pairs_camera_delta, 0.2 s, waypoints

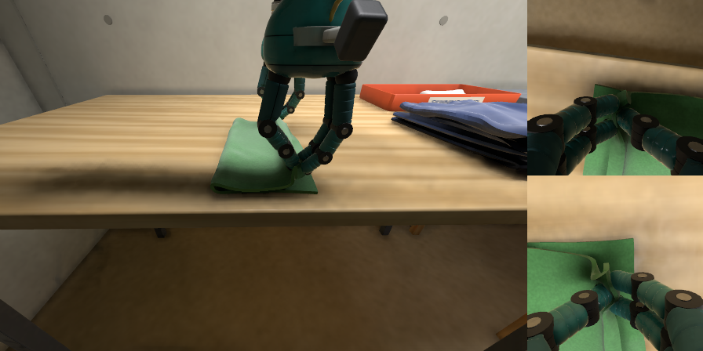R 38 -141 428, -3 82 58, 100 2 3, 0, tips 0 -10 145, 12 3 146, -12 1 146. L 45 -22 236, 0 85 53, -100 5 -8, 0, tips 0 10 145, 12 -5 147, -12 -5 147. Base. Head 0 32. Camera 153, 0 -85 -53

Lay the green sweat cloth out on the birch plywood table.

R: position x=+2 y=+6 z=+4 thumb thumb_x=+0 thumb_y=+29 thumb_z=-18 index index_x=+0 index_y=-23 index_z=-13 middle middle_x=+0 middle_y=-23 middle_z=-14 | L: position x=+2 y=+7 z=+4 rotation rx=+0.0 ry=+0.0 rz=-0.1 thumb thumb_x=+0 thumb_y=-31 thumb_z=-19 index index_x=+0 index_y=+24 index_z=-14 middle middle_x=+0 middle_y=+25 middle_z=-14 | base forward=+0 left=+0 turn_left=+0.0
